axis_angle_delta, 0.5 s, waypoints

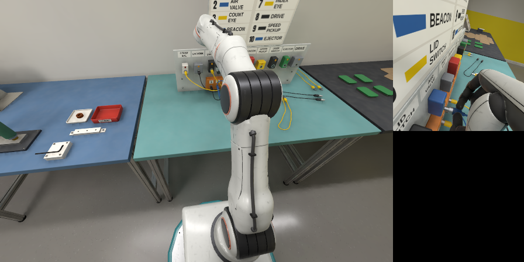R 765 -124 992, 37 -3 -93, -10 -100 -1, 0, tips 24 50 155, 26 79 157, 10 64 89, -14 61 79, -31 59 72. Base. Head -8 49. Camera 19 146 1386, 65 -9 -75, -14 -99 0

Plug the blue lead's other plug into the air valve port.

position: 0.3 0.1 0.0; gripper: 0.0; thumb: 0.1 0.5 -0.2; index: 0.1 -0.5 -0.2; middle: 0.0 0.0 0.0; ring: 0.0 0.0 0.0; little: 0.0 0.0 0.0
base: 0.0 0.0 0.0
head: 0.1 0.0
